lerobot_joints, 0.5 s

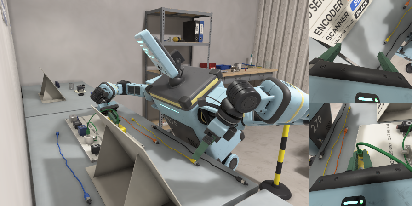R joints 107 78 -73 122 -40 69 -71, 370 -217 944, -22 80 -56, 96 26 0, 16. L joints 89 116 -35 127 -44 80 -44, 313 393 1035, 20 -43 -88, -90 -43 1, 110. Torso joints 327. Base. Camera 773 845 1354, -50 -82 -27, -86 52 1
{"right_j1.pos": 107.4, "right_j2.pos": 78.4, "right_j3.pos": -73.2, "right_j4.pos": 122.2, "right_j5.pos": -39.8, "right_j6.pos": 69.0, "right_j7.pos": -70.9, "right_grip.pos": 14, "left_j1.pos": 89.4, "left_j2.pos": 116.0, "left_j3.pos": -35.2, "left_j4.pos": 126.9, "left_j5.pos": -44.2, "left_j6.pos": 80.4, "left_j7.pos": -44.3, "left_grip.pos": 100, "t1.pos": 326.8, "forward.pos": 0.0, "left.pos": 0.0, "turn_left.pos": 0.0}

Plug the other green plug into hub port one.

{"right_j1.pos": 106.3, "right_j2.pos": 78.4, "right_j3.pos": -73.7, "right_j4.pos": 122.1, "right_j5.pos": -40.3, "right_j6.pos": 68.4, "right_j7.pos": -71.9, "right_grip.pos": 0, "left_j1.pos": 89.3, "left_j2.pos": 116.0, "left_j3.pos": -35.2, "left_j4.pos": 126.8, "left_j5.pos": -44.2, "left_j6.pos": 80.4, "left_j7.pos": -44.3, "left_grip.pos": 100, "t1.pos": 326.8, "forward.pos": 0.0, "left.pos": -0.1, "turn_left.pos": 0.0}
